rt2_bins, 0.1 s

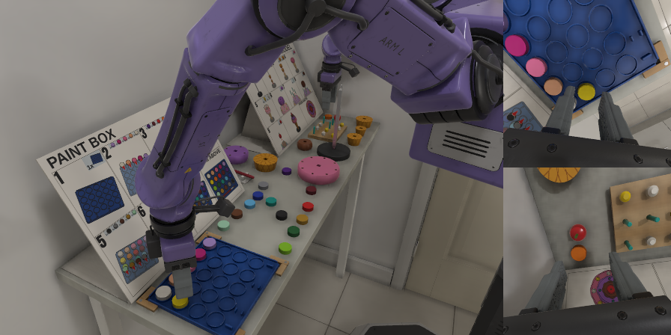R 626 -377 851, 1 -7 -100, -25 96 -7, 59. L 336 527 838, 0 0 -100, -87 50 0, 34. Base. Camera -70 778 1335, 60 -63 -50, -73 -69 0

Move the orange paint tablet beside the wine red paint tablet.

0 129 127 120 128 128 128 95 128 128 128 128 128 128 161 128 128 128
